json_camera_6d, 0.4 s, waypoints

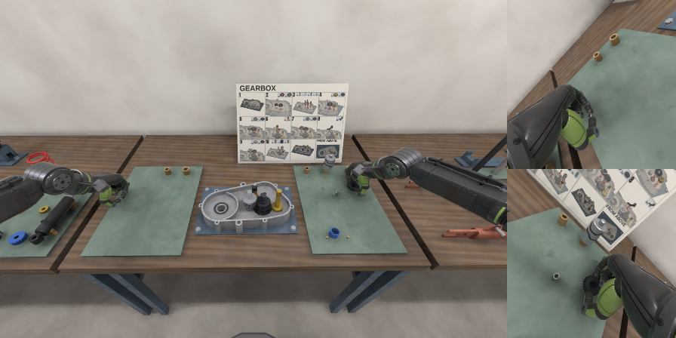R 350 65 717, 1 75 66, -15 -65 75, 19, tips 17 23 107, 17 69 108, 6 44 65, -10 42 57, -22 41 52. L -433 102 666, -1 75 66, -16 65 -74, 0, tips 17 -35 106, 19 -56 108, 6 -44 68, -10 -41 60, -21 -41 55. Base. Head 0 43. Camera 542, 0 -73 -68
{"right": {"position": [0.350, 0.065, 0.717], "rotation": [-0.989, 0.107, -0.105, -0.150, -0.648, 0.747], "gripper": 0.019, "thumb": [0.017, 0.023, 0.107], "index": [0.017, 0.069, 0.108], "middle": [0.006, 0.044, 0.065], "ring": [-0.010, 0.042, 0.057], "little": [-0.022, 0.041, 0.052]}, "left": {"position": [-0.433, 0.102, 0.666], "rotation": [0.986, 0.112, -0.120, -0.165, 0.647, -0.745], "gripper": 0.000, "thumb": [0.017, -0.035, 0.106], "index": [0.019, -0.056, 0.108], "middle": [0.006, -0.044, 0.068], "ring": [-0.010, -0.041, 0.060], "little": [-0.021, -0.041, 0.055]}, "base": [0.000, 0.000, 0.000], "head": [-0.001, 0.751]}

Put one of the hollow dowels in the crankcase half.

{"right": {"position": [0.352, 0.055, 0.708], "rotation": [-0.989, 0.107, -0.106, -0.150, -0.650, 0.745], "gripper": 0.004, "thumb": [0.017, 0.026, 0.105], "index": [0.017, 0.065, 0.106], "middle": [0.006, 0.044, 0.064], "ring": [-0.010, 0.043, 0.057], "little": [-0.021, 0.041, 0.053]}, "left": {"position": [-0.431, 0.095, 0.659], "rotation": [0.986, 0.112, -0.121, -0.165, 0.647, -0.745], "gripper": 0.000, "thumb": [0.018, -0.037, 0.106], "index": [0.019, -0.053, 0.107], "middle": [0.006, -0.044, 0.068], "ring": [-0.010, -0.041, 0.060], "little": [-0.021, -0.041, 0.055]}, "base": [0.000, 0.001, 0.001], "head": [0.001, 0.751]}
